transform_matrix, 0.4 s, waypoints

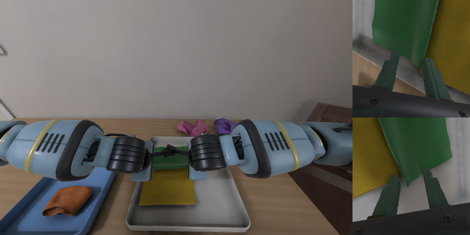R 535 -56 810, 53 6 -85, 85 -1 53, 34. L 532 92 808, 53 -8 -85, -85 1 -53, 34. Base. Head 0 32. Camera 243 0 1195, 85 0 -53, 0 -100 0
right matrix: -0.021 0.850 0.527 0.535 0.998 -0.015 0.063 -0.056 0.061 0.527 -0.848 0.810; gripper: 0.034
left matrix: -0.050 -0.849 0.526 0.532 -0.997 0.010 -0.079 0.092 0.062 -0.529 -0.847 0.808; gripper: 0.034
base: 0.000 0.000 0.000
head: 0.000 0.559

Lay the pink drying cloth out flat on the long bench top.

right matrix: -0.021 0.851 0.524 0.530 0.998 -0.014 0.064 -0.056 0.062 0.525 -0.849 0.835
left matrix: -0.050 -0.851 0.522 0.527 -0.997 0.010 -0.079 0.092 0.062 -0.525 -0.849 0.833
